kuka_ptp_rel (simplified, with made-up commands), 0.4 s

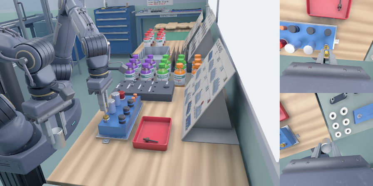R joints 28 1 27 107 -21 74 -159, 362 -293 121, -1 0 -100, -26 -97 0, 33. L joints -39 37 4 89 -18 69 52, 400 -55 79, 0 0 -100, 0 -100 0, 15. Torso joints 456. Base. Camera 720 -724 475, -23 87 -44, 97 23 -7

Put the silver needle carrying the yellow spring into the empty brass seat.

R: GRIP(0.4)
L: PTP_REL {A1 0.18, A2 0.50, A3 -0.17, A4 1.02, A5 -0.21, A6 -1.53, A7 0.19}
L: GRIP(10.9)
